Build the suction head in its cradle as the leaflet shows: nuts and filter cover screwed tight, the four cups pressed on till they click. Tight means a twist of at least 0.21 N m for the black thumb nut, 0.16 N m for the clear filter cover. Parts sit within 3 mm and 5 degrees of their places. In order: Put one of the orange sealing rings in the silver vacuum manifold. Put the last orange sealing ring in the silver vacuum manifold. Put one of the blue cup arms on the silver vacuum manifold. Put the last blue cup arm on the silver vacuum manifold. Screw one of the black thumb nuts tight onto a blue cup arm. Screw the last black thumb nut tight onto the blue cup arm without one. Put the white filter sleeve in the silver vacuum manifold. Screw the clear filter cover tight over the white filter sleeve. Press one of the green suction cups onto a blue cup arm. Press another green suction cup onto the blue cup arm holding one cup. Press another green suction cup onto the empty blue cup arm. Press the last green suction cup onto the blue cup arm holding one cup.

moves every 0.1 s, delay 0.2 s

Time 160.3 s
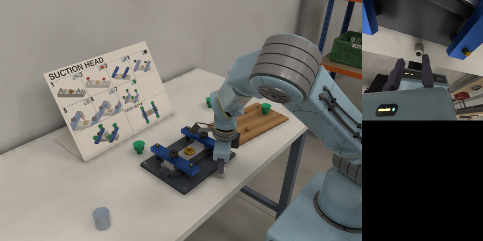C532 R526657444500600500523500597038e539555381

R500500500
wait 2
R501506501
R502512503
R502514503
R502512502
R501510501
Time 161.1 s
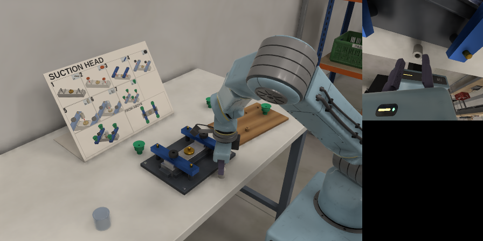C532 R527660445500600500523500597038e536557383

R500508500
R500505498
R500503497500500501500
hold
R500500499
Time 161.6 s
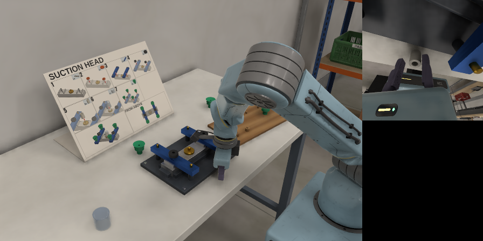C532 R527665445500600500523500597038e534559384

hold
hold
R499500500500500500480
hold
R500500500
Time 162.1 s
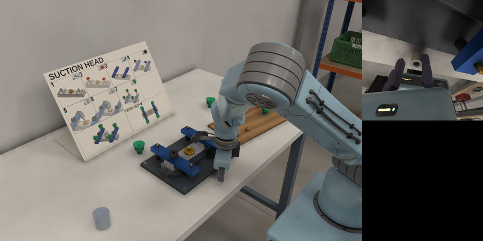C532 R527665444500600500523500597034e534559384

hold
hold
hold
R499491501500500500496
R497481503500499500500
R491476506500493500500
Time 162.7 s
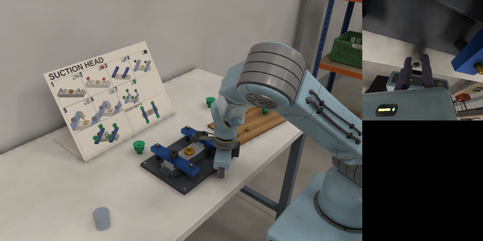C532 R527664444500600500523500597021e535558383

R484476510500485499500
R480479512500472500500
R478483513500460500500
R474483516500455500500
R471482518500454500500
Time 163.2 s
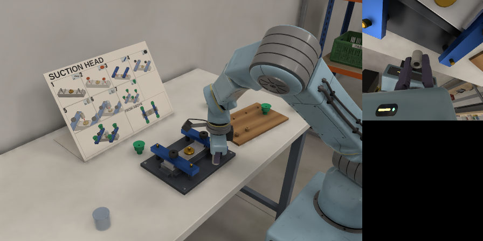C532 R520652449500600500491500600021e541550390

R472482518500454500500
R475484516500457500500e502495523
R476489515500462500500
R480497514500471500500
R487507509500483500500
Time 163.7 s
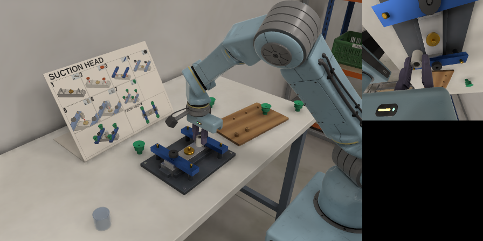C532 R505643458500600500419500559021e543546404

R494514503
R498511500
hold
hold
hold
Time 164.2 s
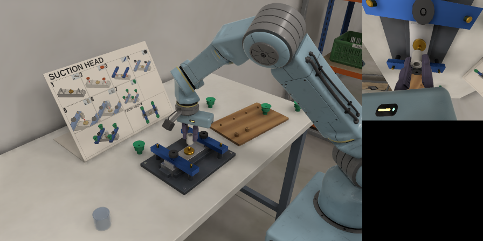C532 R500647461500600500409500541021e540549407

hold
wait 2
R499505500
R498510501
R498510501
R500506500500501500500
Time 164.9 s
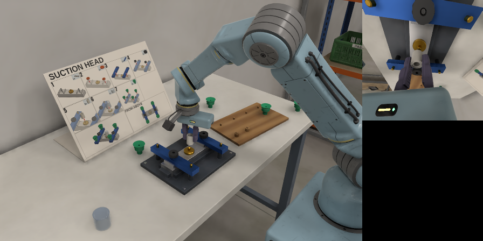C532 R500648461500600500409500541021e538550408

R501504500500506500500
R501504501500513500500
R500505501500516500500
R500505501500516500500
R501505501500515500500
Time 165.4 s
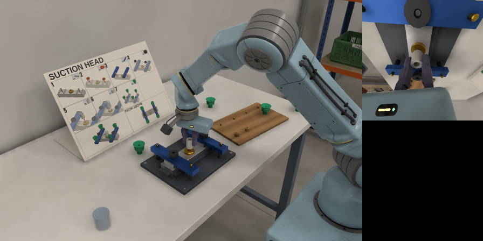C532 R500651462500600500415500552021e536553407

R501503501500513500500
R500503500500507500500
R500503500500502500500
hold
hold
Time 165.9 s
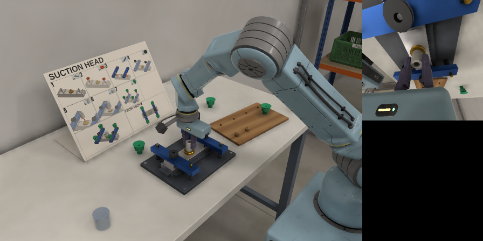C532 R500654462500600500428500569021e534555405

R500501500500500500535
hold
hold
hold
hold
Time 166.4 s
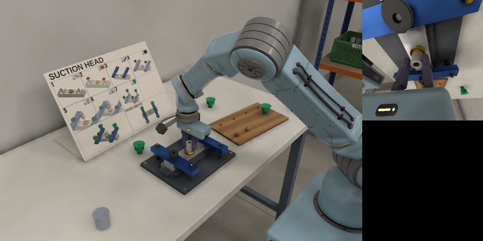C532 R500654462500600500428500569037e534555405

hold
R500495501
R499488501
R495480496
R489475487
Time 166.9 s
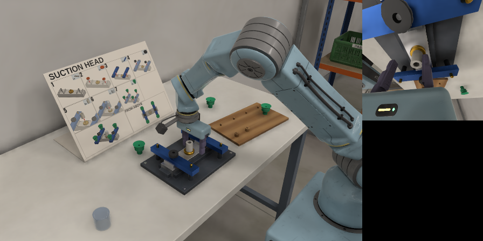C532 R500652462500600500428500569056e535554405

R485478480500490500500
R484488477500471500500e509492493
R480496472500458500500e507494497
R473500464500455500500e504497496
R468501458500454500500e500501494
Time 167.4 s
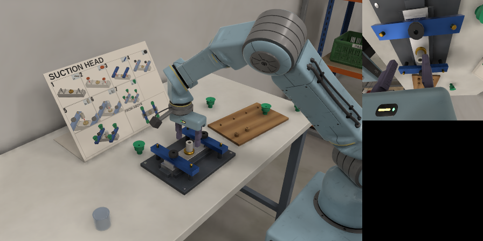C532 R493643454500600500411500546056e540549401

R466503456500453501500e496504494
R467504455500453501500e494506494
R468504454500453500500
R467503452500452500500
R467501453500452500500
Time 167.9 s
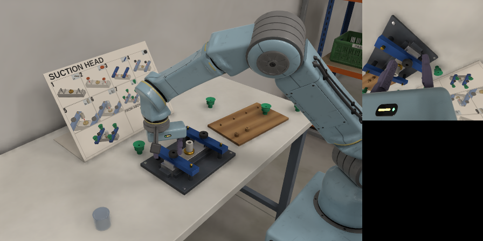C532 R476644430500600500409500459056e537552398

R468500455500453500500
R468501454499453500500
R471503458499454500500
R476504467500455501500
R478507471500461501500
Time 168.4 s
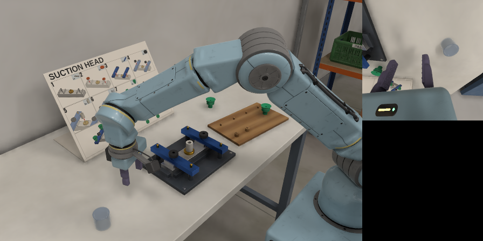C532 R457645405501600500477500403056e530560396

R480512473500474500500
R485516479500487500500
R491519488e491516492
R497515497499499501500e495509495
R499507500e498503499
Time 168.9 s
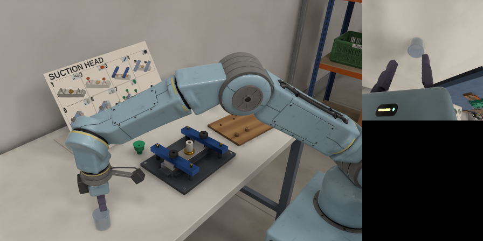C532 R447651391500600500529500404056e522571394

hold
hold
hold
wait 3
R500508501
R500516501
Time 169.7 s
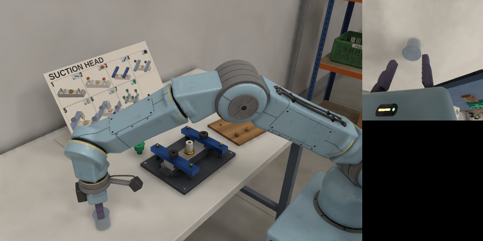C532 R447654390500600500529500404056e522572393

R499517501
R500511501
R500508501
R500508501
R499507501
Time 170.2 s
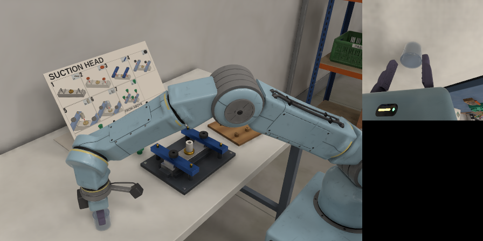C532 R447660391500600500529500404056e520574394

R499504502
hold
hold
hold
R500500500500500499481
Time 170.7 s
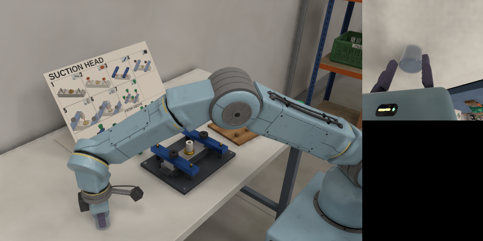C532 R446663392500600500529500404056e520576394

hold
hold
hold
hold
R500500500500500500494
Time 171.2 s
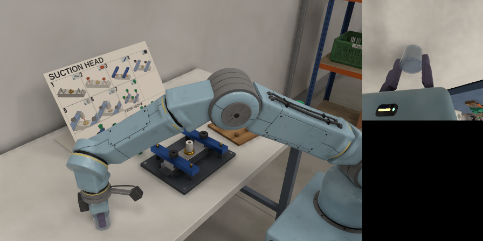C532 R446663392501600500529499404041e519576394

hold
hold
R501489501
R503478505
R512474516
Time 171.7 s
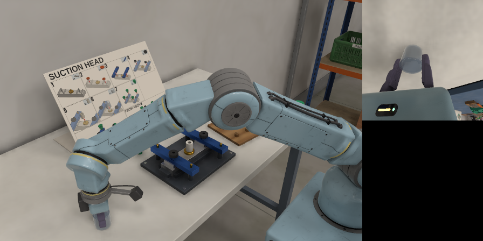C532 R446661392501600500529499404041e520575394

R521475526500496500500
R526479532500478500500
R527485533501460500500
R531487539500456500500
R534486543500462500500
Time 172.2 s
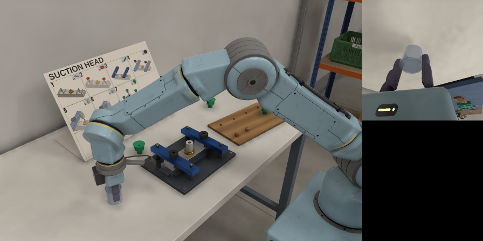C532 R457649406500600500558500418041e529560404

R537485546500464500500
R539485545500464500500
R539486545500464500500e532477528
R538488546500464500500
R536488547500464499500
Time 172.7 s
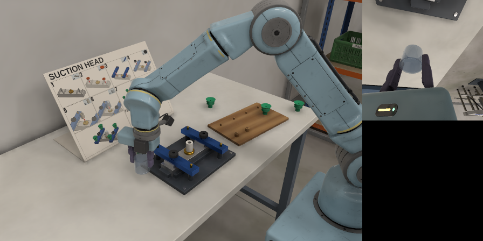C532 R478641430500600500597500476041e546545422

R536487548500464499500
R536487545500464500500
R536489542500465500500
R532497538500470500500
R525506531500477499500
